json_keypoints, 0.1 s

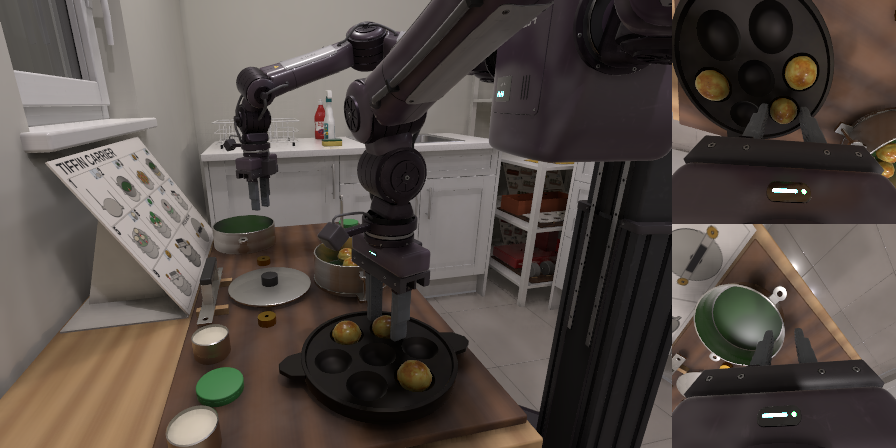R 625 -268 874, 0 0 -100, -43 -90 0, 30. L 364 195 826, 0 -1 -100, 49 -87 1, 45. Base. Camera 428 645 1115, 1 -95 -31, -100 0 -2
{"right": {"points": [625.2, -268.2, 994.1, 635.6, -245.6, 874.1, 614.2, -290.8, 874.2]}, "left": {"points": [363.6, 196.3, 945.9, 379.6, 167.2, 826.2, 348.2, 223.8, 825.7]}, "base": [0.0, 0.0, 0.000]}

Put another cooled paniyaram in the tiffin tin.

{"right": {"points": [625.2, -268.5, 994.2, 635.7, -245.8, 874.2, 614.3, -291.0, 874.2]}, "left": {"points": [363.8, 195.8, 944.3, 378.8, 168.5, 824.3, 348.4, 223.3, 824.4]}, "base": [-0.1, 0.1, 0.000]}
